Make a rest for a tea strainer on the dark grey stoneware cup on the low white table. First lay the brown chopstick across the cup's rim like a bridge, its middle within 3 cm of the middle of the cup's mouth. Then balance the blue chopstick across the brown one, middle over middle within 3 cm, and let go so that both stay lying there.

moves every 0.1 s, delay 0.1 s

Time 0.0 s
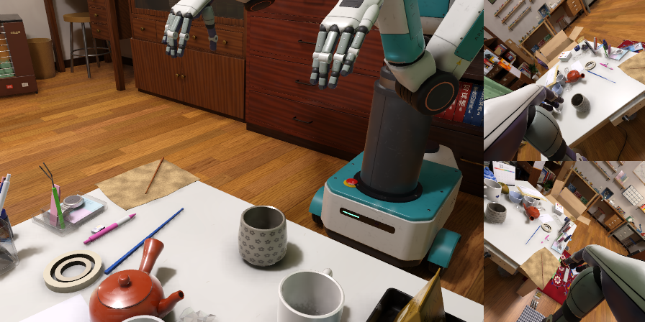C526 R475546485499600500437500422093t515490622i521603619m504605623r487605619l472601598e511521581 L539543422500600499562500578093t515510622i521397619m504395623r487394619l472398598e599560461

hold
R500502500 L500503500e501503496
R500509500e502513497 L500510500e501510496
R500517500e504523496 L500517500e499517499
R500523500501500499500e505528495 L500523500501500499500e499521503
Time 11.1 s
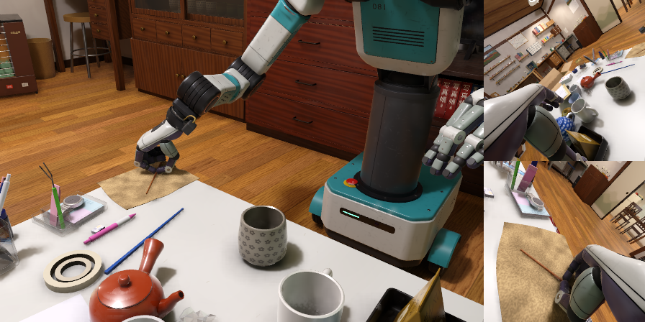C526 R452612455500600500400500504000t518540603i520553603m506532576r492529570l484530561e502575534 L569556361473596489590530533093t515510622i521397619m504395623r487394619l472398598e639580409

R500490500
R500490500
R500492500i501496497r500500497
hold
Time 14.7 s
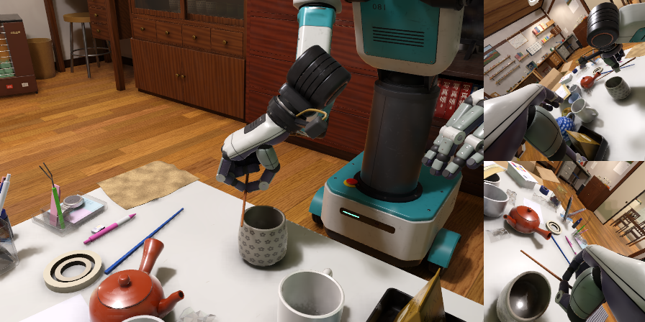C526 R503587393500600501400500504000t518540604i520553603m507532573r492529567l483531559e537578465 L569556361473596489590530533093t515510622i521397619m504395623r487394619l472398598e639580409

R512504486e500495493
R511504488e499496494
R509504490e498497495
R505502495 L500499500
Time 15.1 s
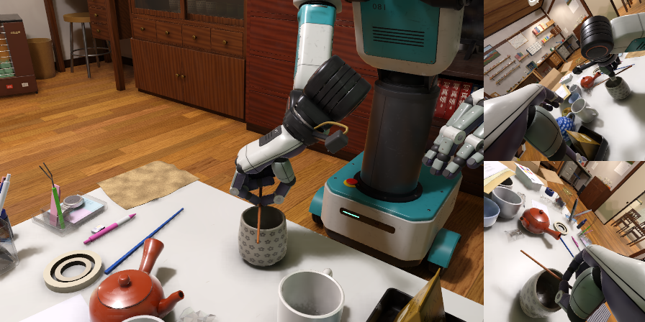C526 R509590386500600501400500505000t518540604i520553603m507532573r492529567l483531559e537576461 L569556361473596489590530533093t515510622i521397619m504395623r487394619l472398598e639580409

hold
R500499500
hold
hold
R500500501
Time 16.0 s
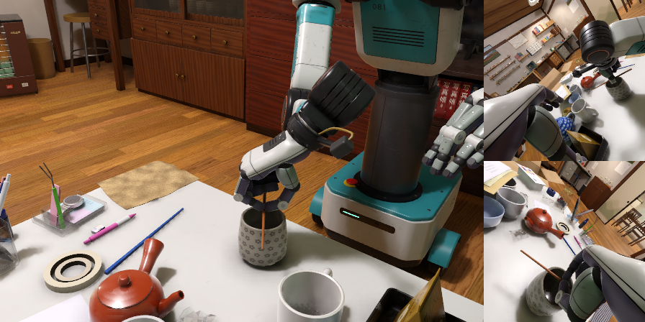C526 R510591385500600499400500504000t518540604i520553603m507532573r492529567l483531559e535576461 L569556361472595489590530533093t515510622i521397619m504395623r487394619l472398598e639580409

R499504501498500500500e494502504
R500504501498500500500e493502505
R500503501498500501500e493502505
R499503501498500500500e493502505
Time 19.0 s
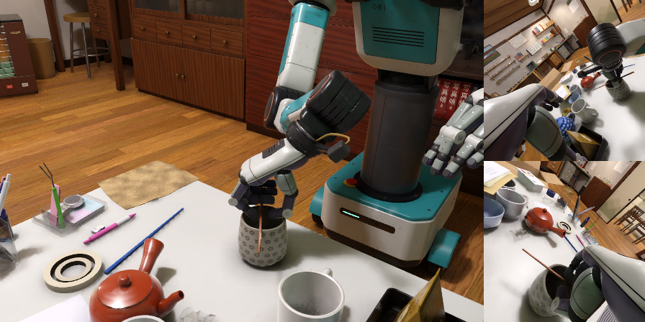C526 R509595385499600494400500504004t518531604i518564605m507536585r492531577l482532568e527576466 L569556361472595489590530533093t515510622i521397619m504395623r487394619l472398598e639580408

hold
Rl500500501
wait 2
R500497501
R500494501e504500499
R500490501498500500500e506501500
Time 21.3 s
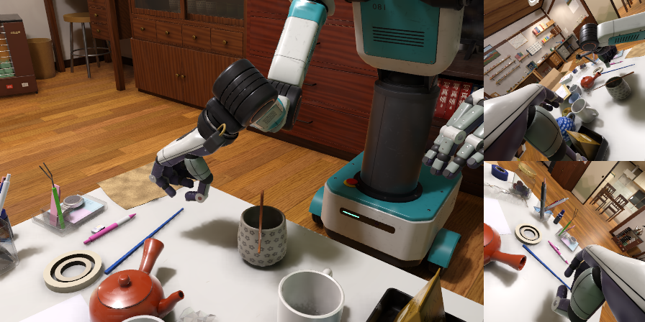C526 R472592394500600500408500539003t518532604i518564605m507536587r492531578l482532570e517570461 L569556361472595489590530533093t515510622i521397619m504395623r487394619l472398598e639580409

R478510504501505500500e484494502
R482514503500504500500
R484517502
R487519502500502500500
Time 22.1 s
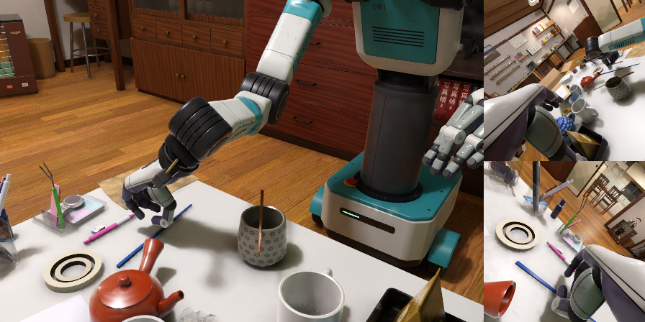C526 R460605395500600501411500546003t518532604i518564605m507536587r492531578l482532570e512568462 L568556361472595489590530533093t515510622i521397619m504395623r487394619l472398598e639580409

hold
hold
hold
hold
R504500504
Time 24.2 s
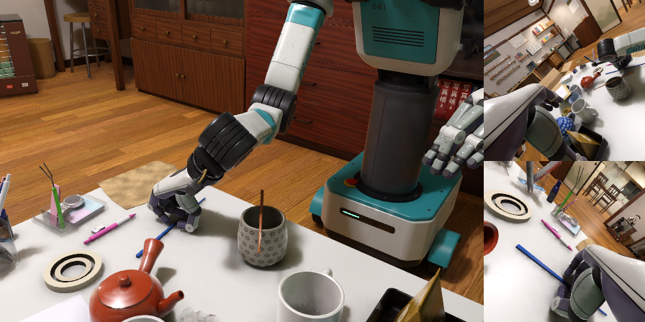C526 R469613404499600500411499546003t518532604i518564605m507536587r492531578l482532570e518577472 L569556361472595489590530533093t515510622i521397619m504395623r487394619l472398598e639580409

hold
hold
R500501500
R500503500
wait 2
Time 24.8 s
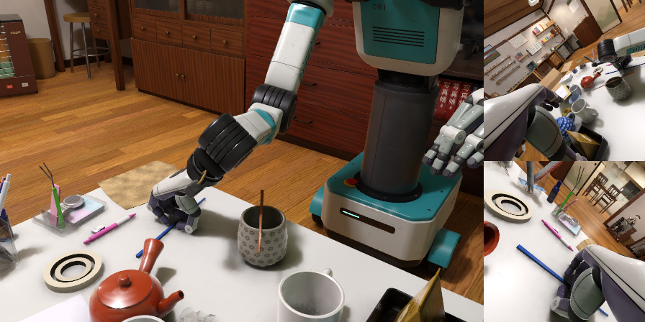C526 R469613404499600500411499546003t518532604i518563604m507536587r492531578l482532570e518577471 L569556361472595489590530533093t515510622i521397619m504395623r487394619l472398598e639580409

Rt500502500i500499501
Rt500505500i501496500
hold
Rt500504500i500496500
Ri500496500
Ri500496499
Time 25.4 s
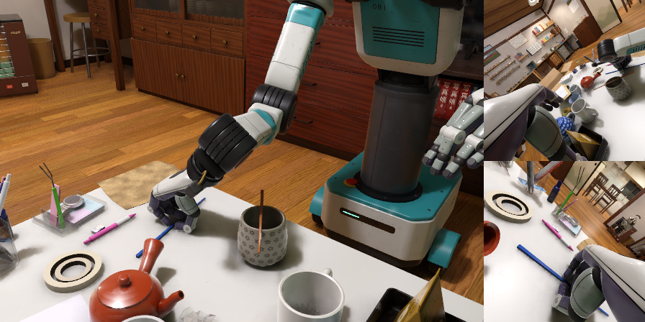C526 R469613404499600500411499546000t517536604i519559604m507536587r492531578l482532570e518577471 L569556361472595489590530533093t515510622i521397619m504395623r487394619l472398598e639580409

Rt500502500i501496499
Rt500503500i501496499
Rt500503501
Rt500500499i500499500m500500499r500500499
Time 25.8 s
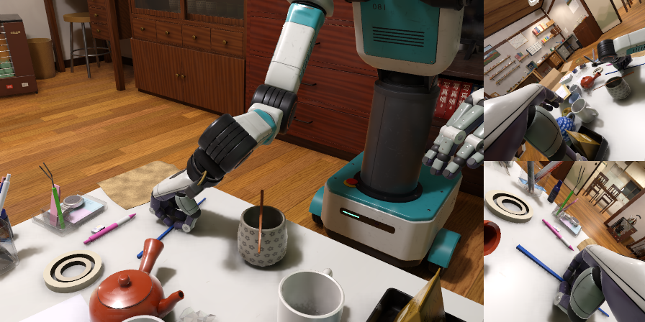C526 R469613404499600500411499546000t517539603i520555603m507536587r492531578l482532570e518577471 L569556361472595489590530533093t515510622i521397619m504395623r487394619l472398598e639580409

Rt500502498i500497498m500498496r500499496l501499497
hold
Rt501504499i501497498m500498496r500499496l502499496
Rm500498496r500499496l502499496
Rm500498496r500499496
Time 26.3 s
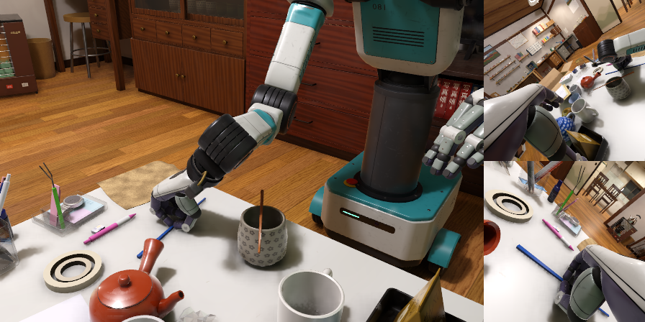C526 R469614404499600500411499546000t518539603i520554602m507534583r492530575l483531567e518577471 L569556361472595489590530533093t515510622i521397619m504395623r487394619l472398598e639580409

Rm500499496r500499496l501499496
Rm500499496r500499496
R500500501
R500497501m500499496r500499496l500501498
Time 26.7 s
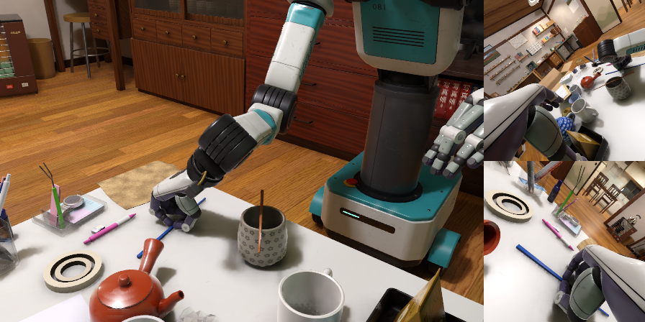C526 R469613404499600500411499546000t518539603i520554602m507533578r492529571l484530562e518577471 L569556361472595489590530533093t515510622i521397619m504395623r487394619l472398598e639580409

R500493500
R500490500e495497499
R500490500t500503498i500497499m500501498r500500497l501500499
R500491501
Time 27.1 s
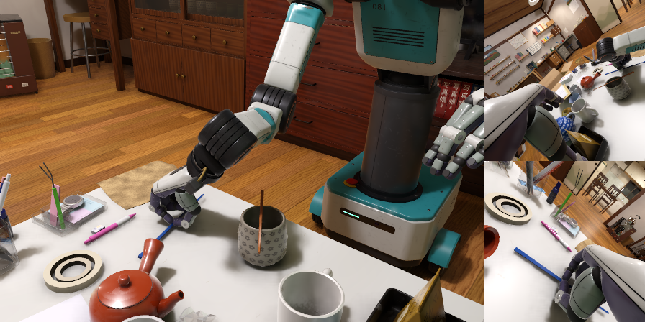C526 R469611404499600500411499546000t518540603i520553602m507532574r492528568l483531560e518577471 L569556361472595489590530533093t515510622i521397619m504395623r487394619l472398598e639580409

R500492501t500504498
R499491501r499501498
R499491501
R500494500
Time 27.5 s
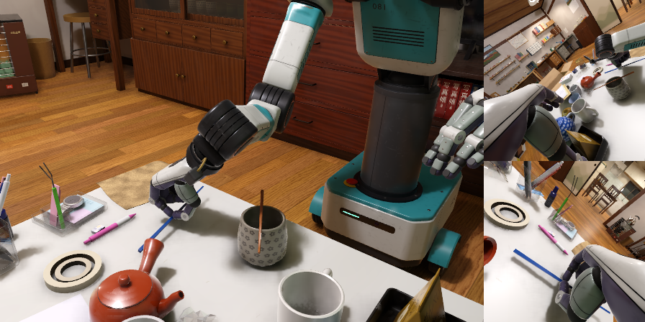C526 R469607404499600500411499546000t518540604i520553602m507533573r492529566l483531558e516576471 L569556361472595489590530533093t515510622i521397619m504395623r487394619l472398598e639580409

hold
hold
hold
R501493500500499500500
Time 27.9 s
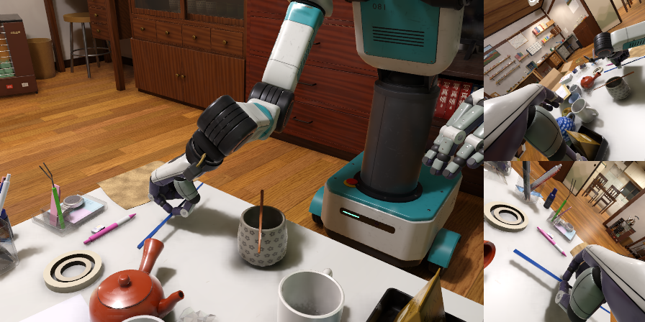C526 R469606404499600500411499546000t518540604i520553602m507533573r492529566l483531558e516576471 L569556361472595489590530533093t515510622i521397619m504395623r487394619l472398598e639580409

R502487500499497501500
R502485500497496501500
R502485500497495501500
R503484500498495501500
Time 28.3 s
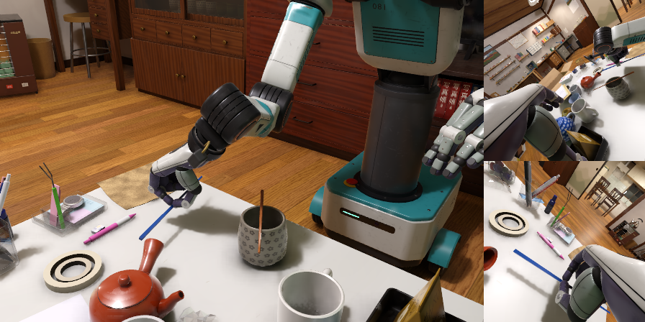C526 R470601404498600498409500542000t518540604i520553602m507533573r492529566l483531558e516576472 L568556361472595489590530533093t515510622i521397619m504395623r487394619l472398598e639580409

R503484501498494501500
R503485500498493500500t501505497i500498499
R504488499499493500500
R506490498499492500500
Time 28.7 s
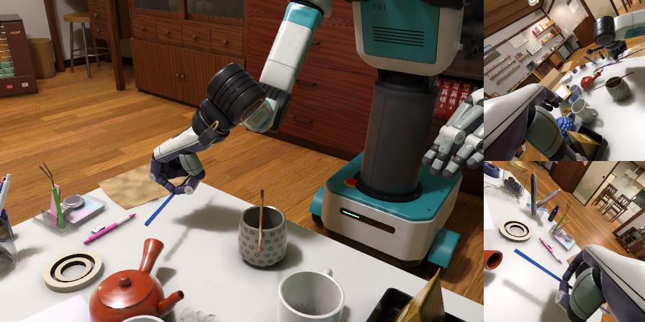C526 R471594404498600495406500533000t518540604i520553602m507533573r492529566l483531558e515577474 L568556361472595489590530533093t515510622i521397619m504395623r487394619l472398598e639580409

R506491499500491500500
R506491498500491500500
R506491498500490500500e494500505
R507492497500489500500e493500506
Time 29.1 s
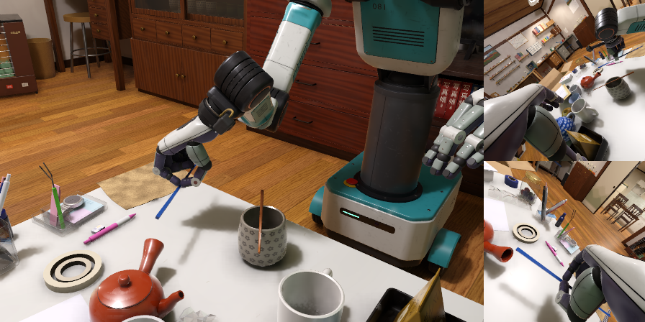C526 R474590403499600494402500519000t518540604i520553602m507533573r492529566l483531558e514577476 L569556361472595489590530533093t515510622i521397619m504395623r487394619l472398598e639580409

R508492496500488499500
R509492496500488499500
R509493496500487500500
R510494495500487500500
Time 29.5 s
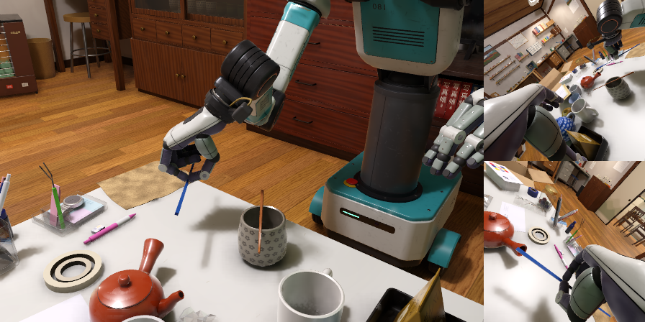C526 R478587401500600494400500501000t518540604i520553602m507533573r492529566l483531558e512577478 L569556361472595489590530533093t515510622i521397619m504395623r487394619l472398598e639580409

R510494495499487500500
R510496496499486500500
R509497496500486500500
R509498495500486500500
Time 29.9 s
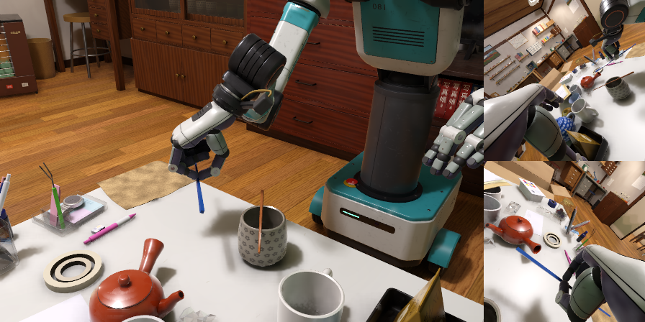C526 R483585399501600494403500477000t518540604i520553602m507533573r492529566l483531558e510578481 L569556361472595489590530533093t515510622i521397619m504395623r487394619l472398598e639580409

R510498495500486500500e493499506
R510499495500486499500e488497508
R508499495500485499500e489497508
R508499496500485500500
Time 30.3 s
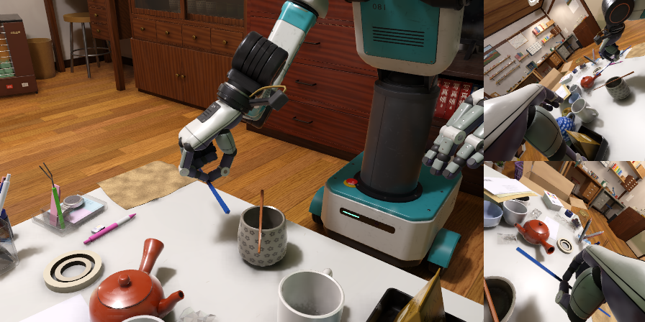C526 R487585397503600495409500459000t518540604i520553602m507533573r492529566l483531558e507577483 L569556361472595489590530533093t515510622i521397619m504395623r487394619l472398598e639580409

R509499496499486500500
R509500495499486500500
R508500495500486500500
R508500495500486499500
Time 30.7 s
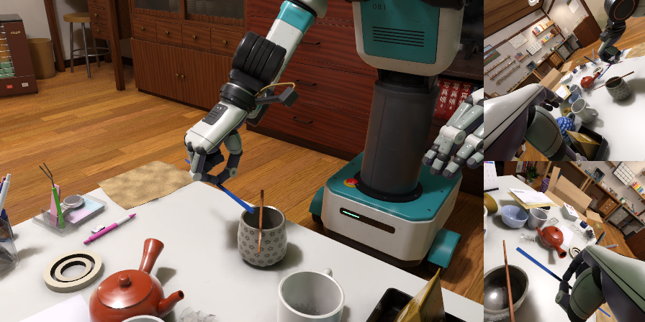C526 R491585395503600495421500439000t518540604i520553602m507533573r492529566l483531558e505577485 L569556361472595489590530533093t515510622i521397619m504395623r487394619l472398598e639580409

R509499495500486499500
R509500495500486500500
R509500495500487500500
R509500496500487500500
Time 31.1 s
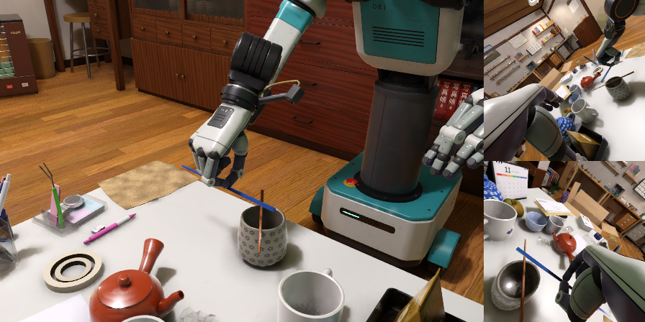C526 R496585392505600497437500422000t518540604i520553602m507533573r492529566l483531558e503576487 L568556361472595489590530533093t515510622i521397619m504395623r487394619l472398598e639580409

R509499496499487500500
R509499495499488499500
R509500495500489499500
R508500495500489500500
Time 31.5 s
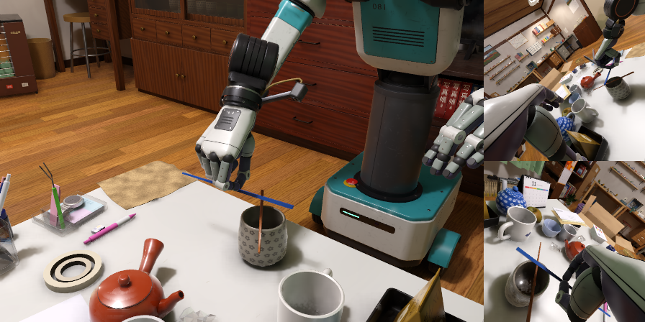C526 R500585390506600497453500412000t518540604i520553602m507533573r492529566l483531558e501575487 L569556361472595489590530533093t515510622i521397619m504395623r487394619l472398598e639580409

R508499495500489500500
R509500496500490500500
R509502496499490500500
R509504495500491500500
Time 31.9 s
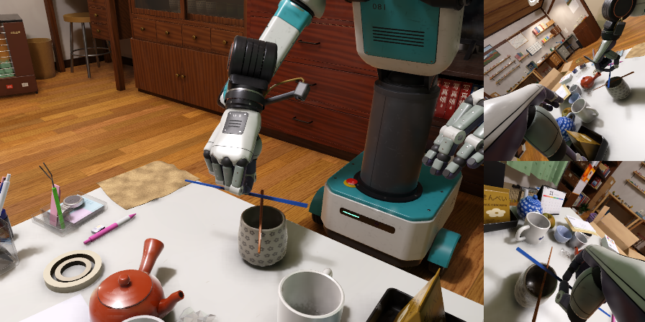C526 R504585389506600498466500406000t518540604i520553602m507533573r492529566l483531558e501574486 L569556361472595489590530533093t515510622i521397619m504395623r487394619l472398598e639580409

R509504496500492500500
R509504496499492500500
R508504496500493500500
R507504497500494500500
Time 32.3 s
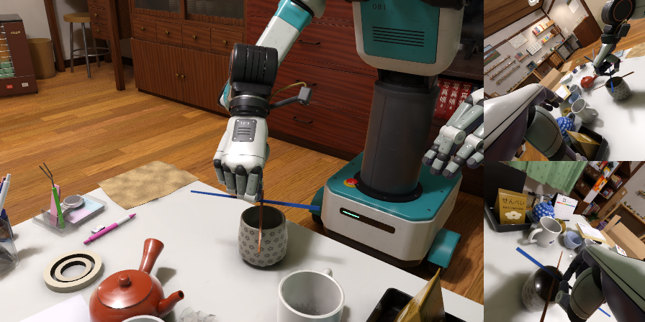C526 R507588387506600499479500402000t518540604i520553602m507533573r492529566l483531558e500574486 L569556361472595489590530533093t515510622i521397619m504395623r487394619l472398598e639580409

R506503497500494499500
R505503497500494499500
R504502498500495500500
R503502499
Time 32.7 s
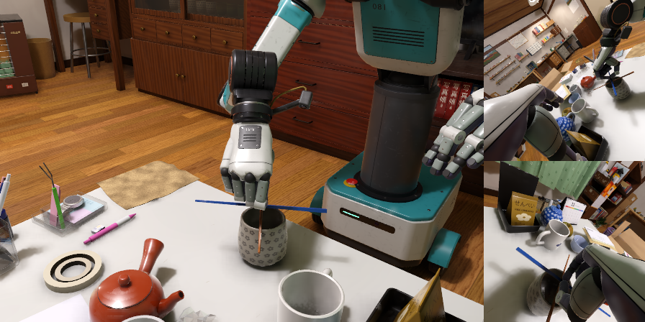C526 R510589386507600499488500401000t518540604i520553602m507533573r492529566l483531558e500574485 L569556361472595489590530533093t515510622i521397619m504395623r487394619l472398598e639580409

R501500500
hold
hold
R500500500
R500501500
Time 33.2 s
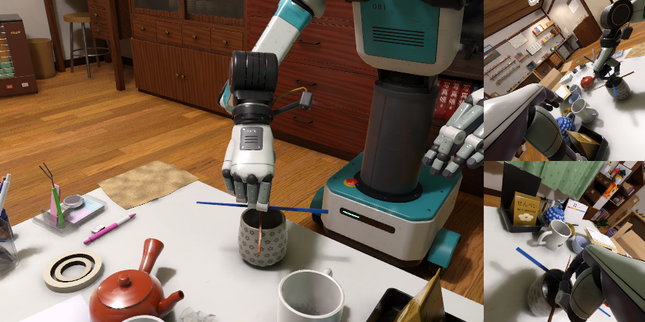C526 R510589385507600500489500401000t518540604i520553602m507533573r492529566l483531558e500574485 L569556361472595489590530533093t515510622i521397619m504395623r487394619l472398598e639580409

R501502500
R501502500
R501501500
R501501500
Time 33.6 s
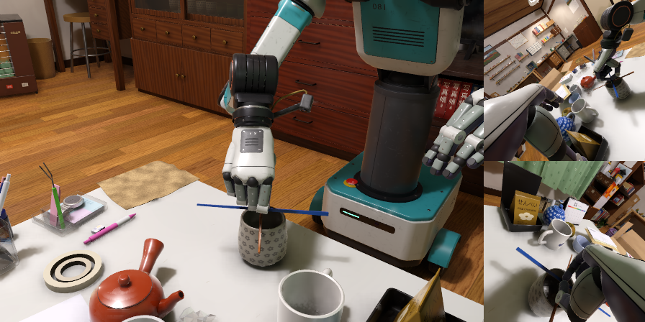C526 R510591385507600500489501401000t518540604i520553602m507533573r492529566l483531558e501574485 L569556361472595489590530533093t515510622i521397619m504395623r487394619l472398598e639580409

R500502500
R500502500500500501500
hold
R500500500
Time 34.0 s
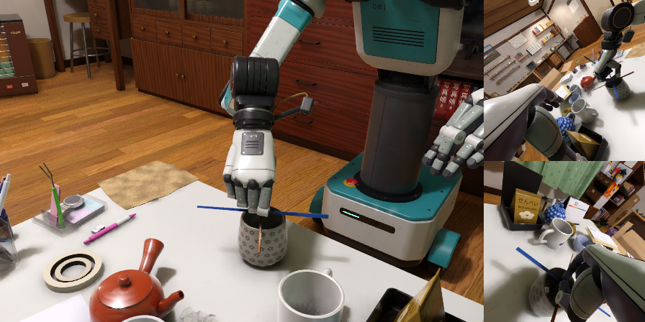C526 R510592385506600500489500401000t518540604i520553602m507533573r492529566l483531558e501574485 L569556361472595489590530533093t515510622i521397619m504395623r487394619l472398598e639580409

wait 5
R499500500
hold
hold
hold
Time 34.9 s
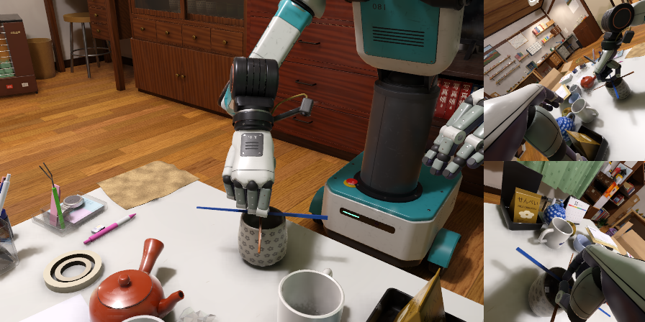C526 R510592385506600500489500401000t518540604i520553602m507533573r492529566l483531558e501574485 L569556361472595489590530533093t515510622i521397619m504395623r487394619l472398598e639580409

R500500501t500503498i500499500r500500499l500500501
Rt500500501i500500501r500500501l501500500
Rt500499500i500501500r500500501l501500500
Rr500500499l501500500
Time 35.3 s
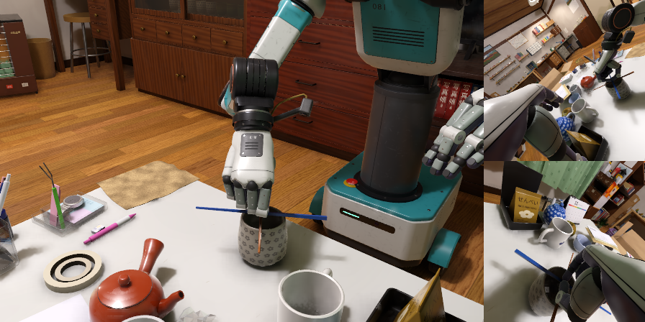C526 R510592385506600500489500401000t517540604i520553603m507533573r492529567l483530558e501574485 L569556361472595489590530533093t515510622i521397619m504395623r487394619l472398598e639580409

Rt500496500i499505501m500500505r500500503l500500502
Rt500492500i499508502m500501508r499502505l499501508
Rt500491501i498509502m500502507r499501506l499501507
Rt500495501i499506501m500502506r499502505
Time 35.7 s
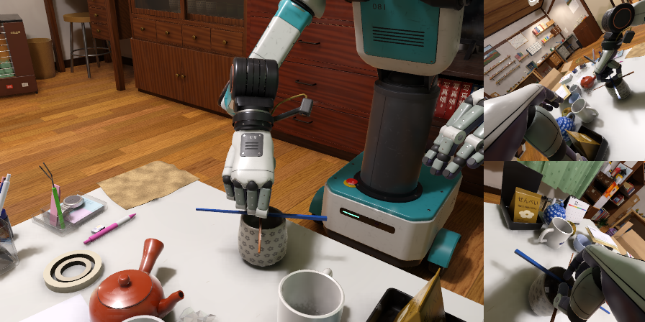C526 R510592385506600500489500401000t517534604i519559604m507533579r492530571l483531563e501574485 L569556361472595489590530533093t515510622i521397619m504395623r487394619l472398598e639580409

Rt500499500m499503505r500501503l500501502
Rm499501503r500501503l500501502
Rm500501503l500501502
Rr500500503l500501505
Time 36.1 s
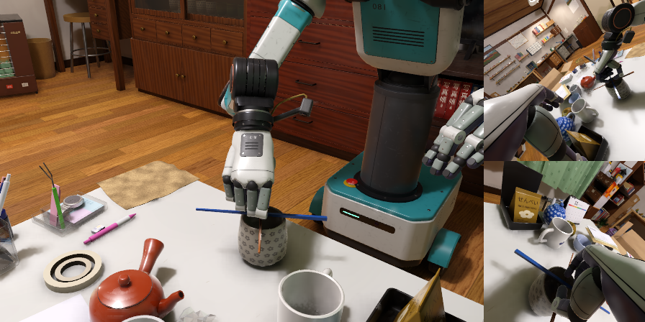C526 R510592385506600500489500401003t517531604i518564605m506536584r491531576l482532566e501574485 L569556361472595489590530533093t515510622i521397619m504395623r487394619l472398598e639580409

Rm500501502
Rm500501502r500500501
hold
Rm500500501
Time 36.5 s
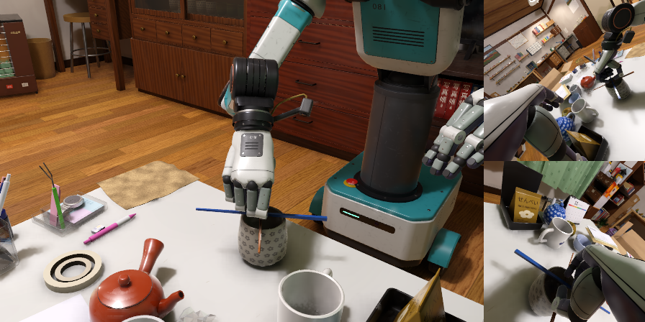C526 R510592385506600500489500401004t517531604i518564605m507536586r491531579l482532570e501574485 L569556361472595489590530533093t515510622i521397619m504395623r487394619l472398598e639580409

hold
hold
hold
hold
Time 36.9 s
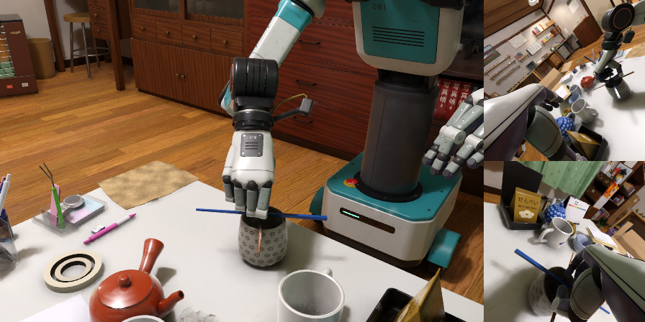C526 R510592385506600500489500401004t517531604i518564605m507536587r491531579l482532570e501574485 L569556361472595489590530533093t515510622i521397619m504395623r487394619l472398598e639580409

hold
hold
hold
hold
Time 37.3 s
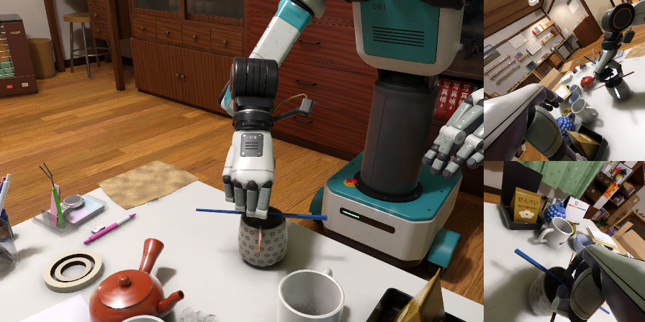C526 R510592385506600500489500401004t517531604i518564605m507536587r491531579l482532570e501574485 L569556361472595489590530533093t515510622i521397619m504395623r487394619l472398598e639580409

hold
hold
hold
hold
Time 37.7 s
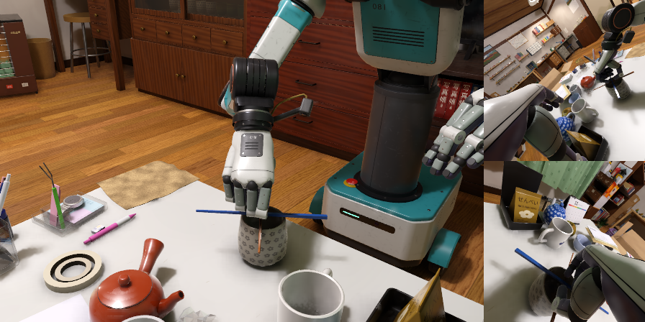C526 R510592385506600500489500401004t517531604i518564605m507536587r491531579l482532570e501574485 L569556361472595489590530533093t515510622i521397619m504395623r487394619l472398598e639580409

hold
hold
hold
hold
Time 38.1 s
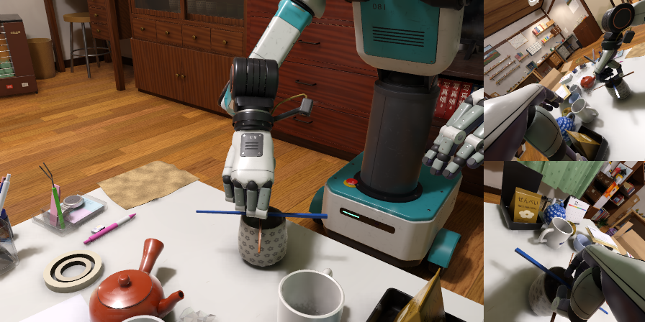C526 R510592385506600500489500401004t517531604i518564605m507536587r491531579l482532570e501574485 L569556361472595489590530533093t515510622i521397619m504395623r487394619l472398598e639580409

hold
hold
hold
hold
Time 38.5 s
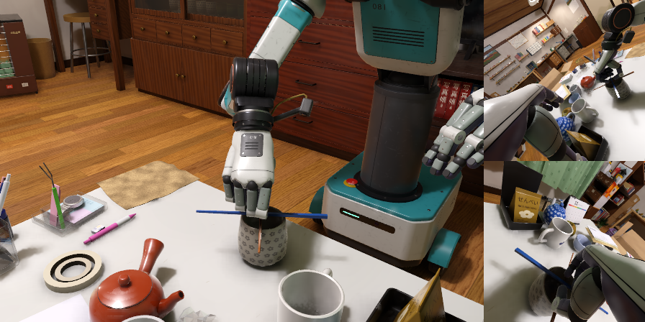C526 R510592385506600500489500401004t517531604i518564605m507536587r491531579l482532570e501574485 L569556361472595489590530533093t515510622i521397619m504395623r487394619l472398598e639580409

hold
hold
hold
hold
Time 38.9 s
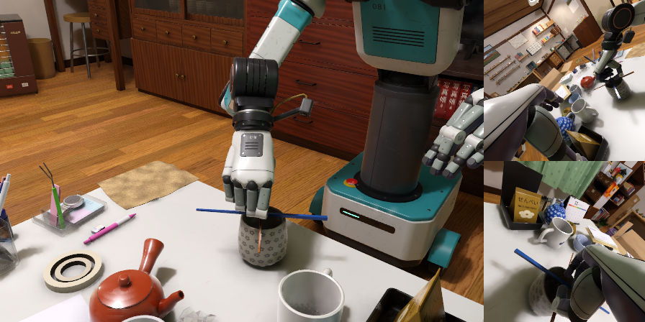C526 R510592385506600500489500401004t517531604i518564605m507536587r491531579l482532570e501574485 L569556361472595489590530533093t515510622i521397619m504395623r487394619l472398598e639580409

hold
hold
hold
hold
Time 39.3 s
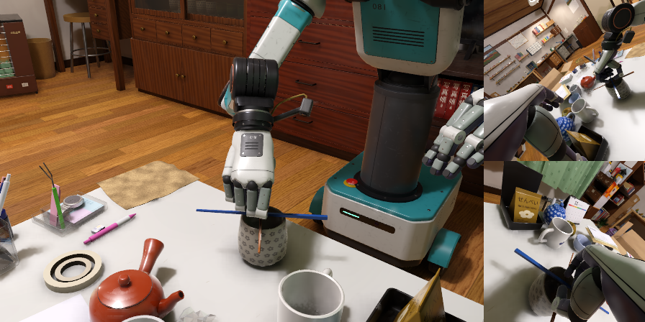C526 R510592385506600500489500401004t517531604i518564605m507536587r491531579l482532570e501574485 L569556361472595489590530533093t515510622i521397619m504395623r487394619l472398598e639580409

hold
hold
hold
hold
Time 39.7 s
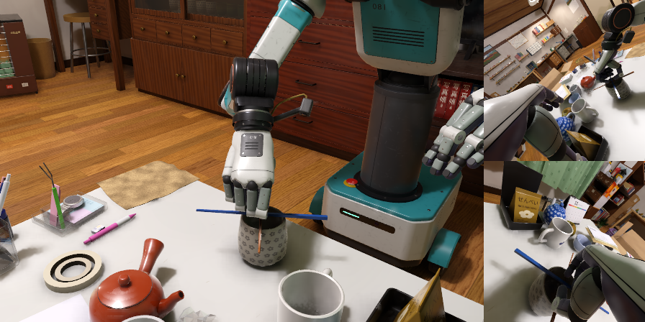C526 R510592385506600500489500401004t517531604i518564605m507536587r491531579l482532570e501574485 L569556361472595489590530533093t515510622i521397619m504395623r487394619l472398598e639580409

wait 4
R501497500
R501495500
R500492500
R500490500
